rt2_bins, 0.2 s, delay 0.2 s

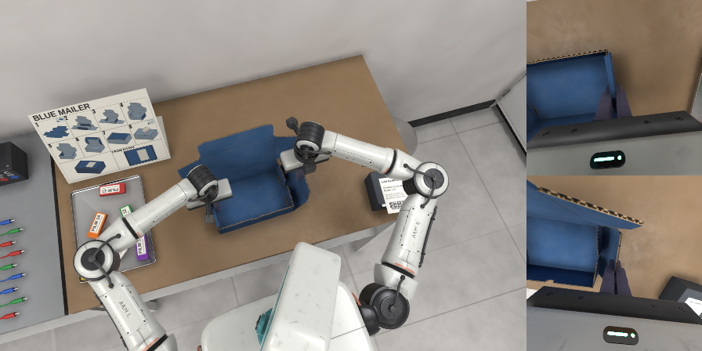R 463 -210 100, 0 -1 -100, 0 -100 1, 2. L 466 73 34, 1 0 -100, 0 100 0, 9. Base. Camera 97 40 1181, 35 -12 -93, -31 -95 1

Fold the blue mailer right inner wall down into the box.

0 128 141 131 128 128 128 255 128 128 128 128 128 128 242 128 128 128
